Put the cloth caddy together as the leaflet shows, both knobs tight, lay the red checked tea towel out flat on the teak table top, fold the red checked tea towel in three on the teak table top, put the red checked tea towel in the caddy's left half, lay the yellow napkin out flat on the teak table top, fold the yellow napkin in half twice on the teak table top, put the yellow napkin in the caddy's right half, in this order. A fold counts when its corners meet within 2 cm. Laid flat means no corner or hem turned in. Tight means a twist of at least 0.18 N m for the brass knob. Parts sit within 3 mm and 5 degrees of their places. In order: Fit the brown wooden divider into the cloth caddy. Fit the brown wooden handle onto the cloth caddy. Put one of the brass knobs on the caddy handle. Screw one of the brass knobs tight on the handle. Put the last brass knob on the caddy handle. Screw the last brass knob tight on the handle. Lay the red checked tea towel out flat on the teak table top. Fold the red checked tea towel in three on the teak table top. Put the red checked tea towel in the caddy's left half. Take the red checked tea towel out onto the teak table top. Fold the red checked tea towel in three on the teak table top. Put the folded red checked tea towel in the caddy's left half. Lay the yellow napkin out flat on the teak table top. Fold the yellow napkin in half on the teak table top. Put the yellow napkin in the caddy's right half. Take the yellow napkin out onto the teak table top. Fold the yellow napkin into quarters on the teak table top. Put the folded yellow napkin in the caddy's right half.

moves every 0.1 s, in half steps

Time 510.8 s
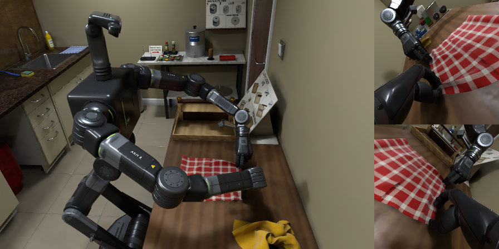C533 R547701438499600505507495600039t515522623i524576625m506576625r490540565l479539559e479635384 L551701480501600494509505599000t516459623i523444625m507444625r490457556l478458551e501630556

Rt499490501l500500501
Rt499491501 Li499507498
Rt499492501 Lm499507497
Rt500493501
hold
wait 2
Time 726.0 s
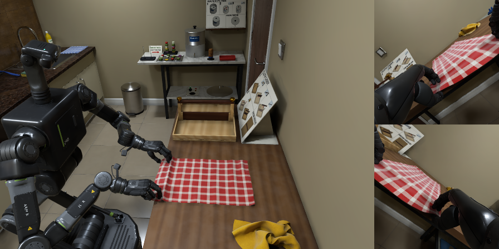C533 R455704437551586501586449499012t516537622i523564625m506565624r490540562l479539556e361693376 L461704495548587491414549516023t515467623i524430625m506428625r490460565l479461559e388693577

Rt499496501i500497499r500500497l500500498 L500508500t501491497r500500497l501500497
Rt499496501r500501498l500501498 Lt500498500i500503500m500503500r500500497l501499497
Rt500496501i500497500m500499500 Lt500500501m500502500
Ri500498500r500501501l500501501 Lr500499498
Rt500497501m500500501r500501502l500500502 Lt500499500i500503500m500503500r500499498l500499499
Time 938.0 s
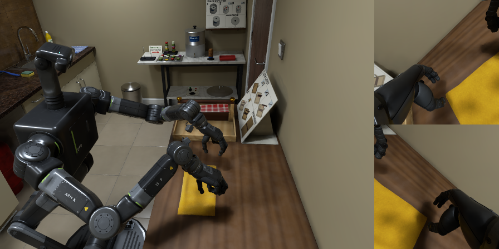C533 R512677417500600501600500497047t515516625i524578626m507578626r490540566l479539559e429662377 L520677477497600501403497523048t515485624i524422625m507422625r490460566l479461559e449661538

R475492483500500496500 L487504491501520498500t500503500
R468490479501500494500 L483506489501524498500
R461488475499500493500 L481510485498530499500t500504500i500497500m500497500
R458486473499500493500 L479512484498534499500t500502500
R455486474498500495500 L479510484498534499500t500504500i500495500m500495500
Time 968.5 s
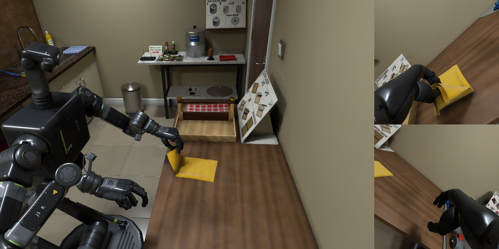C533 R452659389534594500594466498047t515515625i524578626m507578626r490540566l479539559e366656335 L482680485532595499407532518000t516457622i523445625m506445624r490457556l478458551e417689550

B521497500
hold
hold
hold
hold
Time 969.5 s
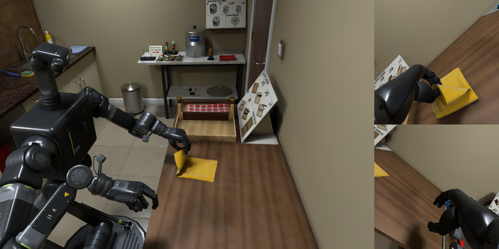C533 R457659388534594501594466498047t515515625i524578626m507578626r490540566l479539559e371656334 L487680483532595499407532518000t516457622i523445625m506445624r490457556l478458551e422689548

hold
hold
hold
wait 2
L501498503500500504500
L504498502502500510500
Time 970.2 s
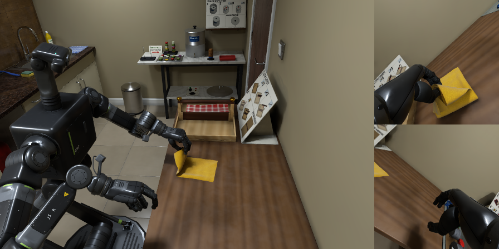C533 R457659388534594501594466498047t515515625i524578626m507578626r490540566l479539559e371656334 L487680483530595499406530518000t516457622i523445625m506445624r490457556l478458551e423689548

L509496500503500515500
L512496499506500519500
L513498500506498523500
L516498499507498526500
L519500499507500526500
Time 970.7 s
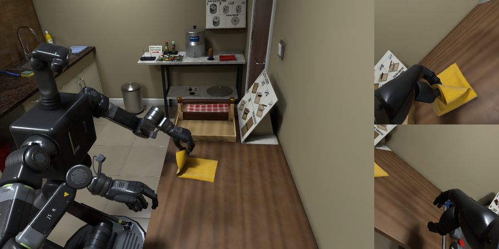C533 R457659388534594500594466498047t515515625i524578626m507578626r490540566l479539559e371656334 L490680483512599504402511518000t516457622i523445625m506445624r490457556l478458551e430685543

L520500497507500526500
L522502498506500528500
L522504496506500528500
L525508495507500526500
L526512493507500526500
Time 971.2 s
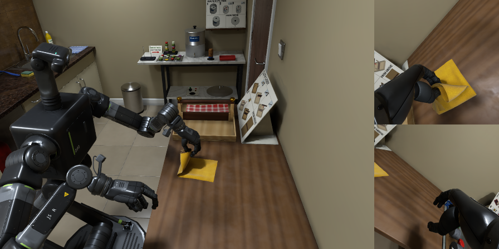C533 R457659388534594500594466498047t515515625i524578626m507578626r490540566l479539559e371656334 L495682482489599510402487518000t516457622i523445625m506445624r490457556l478458551e438679535

L528514494507500526500
L530516495507500526500
L530516495506500523500e525464482
L528516494505500521500e527458492
L527518496504500518500e528456494
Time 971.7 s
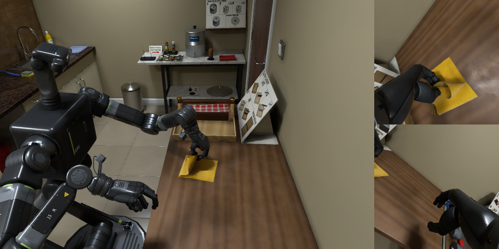C533 R457659388534594500594466498047t515515625i524578626m507578626r490540566l479539559e371656334 L502686480468593515408465517000t516457622i523445625m506445624r490457556l478458551e445670529

L527520496504500518500e525456491
L528520494504500518500e524454483
L528520494503500520500e523452478
L528520494504500518500e522454475
L530520495503500515500
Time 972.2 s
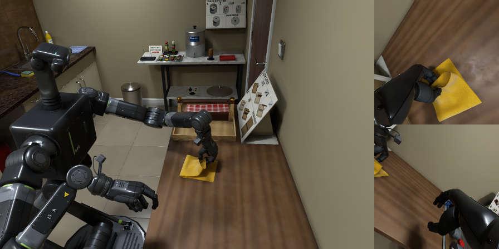C533 R457659388534594500594466498047t515515625i524578626m507578626r490540566l479539559e371656334 L509692478452586519415450515000t516457622i523445625m506445624r490457556l478458551e451658524

L530516495502500513500e516458461
L525512495503500511500
L518508496503500508500
L513508498502500505500
L507504499501500503500
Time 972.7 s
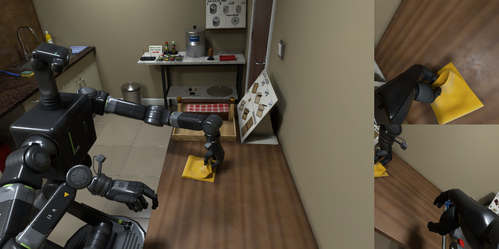C533 R457659388534594500594466498047t515515625i524578626m507578626r490540566l479539559e371656334 L514695477445581520420442514000t516457622i523445625m506445624r490457556l478458551e453650515

hold
hold
hold
hold
L501498503499498497500
L505498503
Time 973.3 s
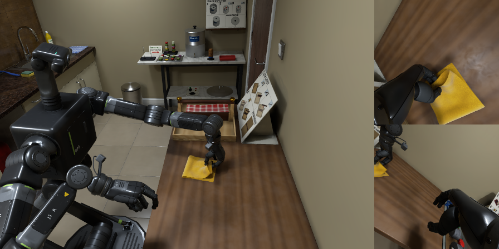C533 R457659388534594501594466498047t515515625i524578626m507578626r490540566l479539559e371656334 L514695477446581520419443513000t516457622i523445625m506445624r490457556l478458551e453649514

L511498501498500495500t500497499i499502499m500502499r500501502l500501501
L514498498497500489500t500504501i500498500m500498500r500502506l501501503
L517496498496500487500t499514502i500490500m500490501l501502507
L519496499495500484500t499510502i501495501m500495501r500501508l501501505
L519490499496500482500t500511501i500492501m500492501
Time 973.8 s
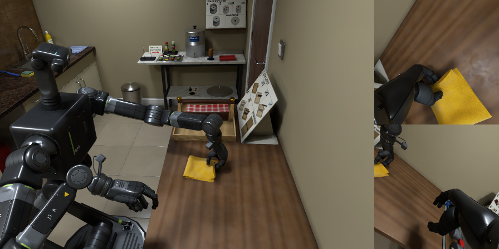C533 R457659388534594501594466498047t515515625i524578626m507578626r490540566l479539559e371656334 L519695476454587518414451515015t515468624i524438625m506438625r490459564l479460557e453650515

L517488498495500479500t500504500i500498500m500498500r500501503l500500502
L514484498495500479500t500508500i500493500m500493500r500500501
L510480498494500481500t500502500i500498500m500499500l500500502
L507476499496500482500t500506500i500494500m500494500
L504472500496500482500t500502500i500498500m500498500
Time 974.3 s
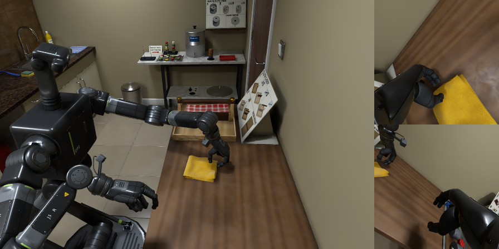C533 R457659388534594501594466498047t515515625i524578626m507578626r490540566l479539559e371656334 L523691475469594515407467517029t515475624i524431625m506431625r490460566l479460559e453653521

L500472500496500482500t500507500i500493500m500492500
L496474503495500484500t500508500i500492500m500492500
L494476503496500487500
L493474505496500487500t500502500i500499500m500499500
L491476504498500487500t500502500i500498500m500499500
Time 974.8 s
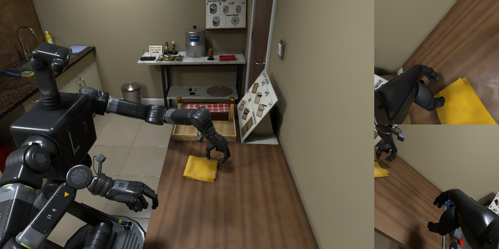C533 R457659388534594501594466498047t515515625i524578626m507578626r490540566l479539559e371656334 L523685475482598511404480517044t515483624i524424625m506424625r490460566l479460559e451656527

L489476503497500489500i500499500m500499500
L487476502497500489500
L484476505497500489500i500499500m500499500
L481478506497500489500
L479478505497500489500
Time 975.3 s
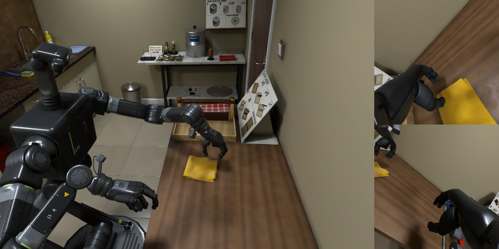C533 R457659388534594501594466498047t515515625i524578626m507578626r490540566l479539559e371656334 L520680476492599509402490518047t515484624i524422625m506422625r490460566l479460559e450658532

L479480505497500489500
L478482507498500490500e494502524
L482486509499500493500
L486488506498500495500
L491494504
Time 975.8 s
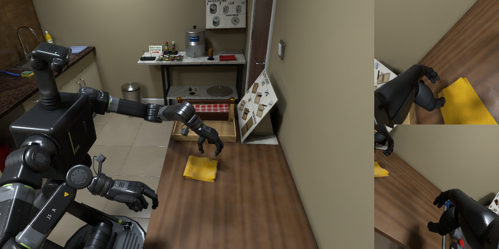C533 R457659388534594501594466498047t515515625i524578626m507578626r490540566l479539559e371656334 L516676477499600507402498518047t515484624i524422625m506422625r490460566l479460559e448659537

hold
hold
hold
L500498504498506499500
L503500506497512496500t500499500i500501500
L506502510494520495500m500501500
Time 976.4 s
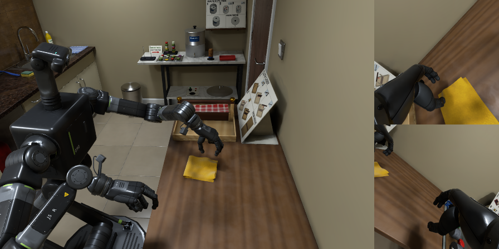C533 R457659388534594501594466498047t515515625i524578626m507578626r490540566l479539559e371656334 L516676477500600506403499523046t515484624i524422625m506422625r490460566l479460559e448660539

L509504514491526495500i500502500m500502500
L510508516491532495500t501496500i500502500
L511508517490536493500t500499500
L512508515489538492500t500496500i500502500m500501500
L510508514489536492500t500499500m500502500
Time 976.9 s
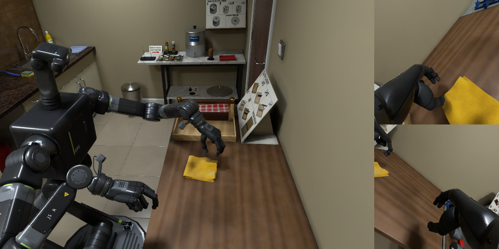C533 R457659388534594501594466498047t515515625i524578626m507578626r490540566l479539559e371656334 L520679480506600497414507550041t515480624i524425625m506424625r490460566l479460559e444663547

L510508516490536493500t500497500i500502500
L511506517489536494500t500500501
L511506517488536494500t500497500i500502500m500501500
L511508517489538492500t500493499i500504499m500503499r500500497l500500498
L511508517489538492500t500499500i500501500m500502500r501500500l500501500
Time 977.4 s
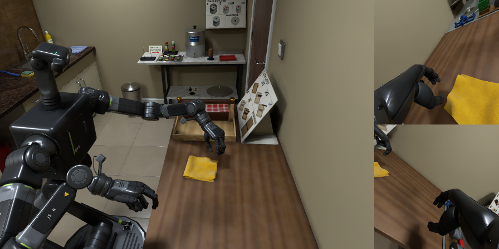C533 R457659388534594501594466498047t515515625i524578626m507578626r490540566l479539559e371656334 L523681483509599486434517573032t515475624i524429625m506428625r490460565l479460558e442664551

L512506515489536492500t500501500i500501500r500500501
L512508515490536493500
L512508515490538493500t500501500i500501500m500502500
L514508516490538493500t500496500i500501500m500501500r500500499
L512506515489536492500t500498500i500502500m500501500r501500500
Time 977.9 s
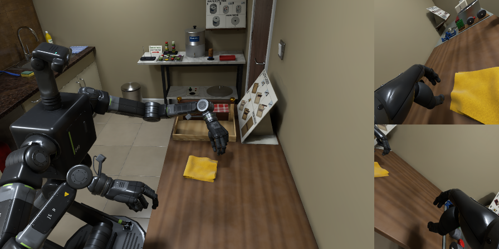C533 R457659388534594500594466498047t515515625i524578626m507578626r490540566l479539559e371656334 L526683485509596474462527588032t515476624i524429625m506429625r490460566l478461559e444663548

L510508514490534493500t500497500m500501500r500500499
L510506512492530494500t500495499i500503500m500503500r500500498l501499498
L508504511494524495500t500501500i500501500m500501500r499500500l500499500
L506502510496518495500t500502500r500500501l500500501
L502500505i500499500
